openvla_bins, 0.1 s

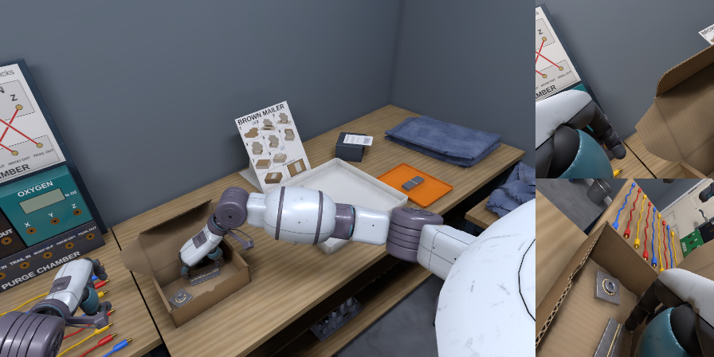R -191 263 1004, -4 63 78, -90 31 -29, 48, tips 22 11 155, 22 106 157, 8 54 89. L -376 254 780, 7 47 88, 33 82 -46, 30, tips 21 -23 153, 22 -93 154, 9 -54 93. Base. Camera 808, -9 -81 -57

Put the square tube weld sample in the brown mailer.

130 117 118 128 128 128 86 127 118 127 128 137 127 128 128 130 128 128 128 128 128 128 65 128 128 128 128 128 128 128 128 128 128 128 128
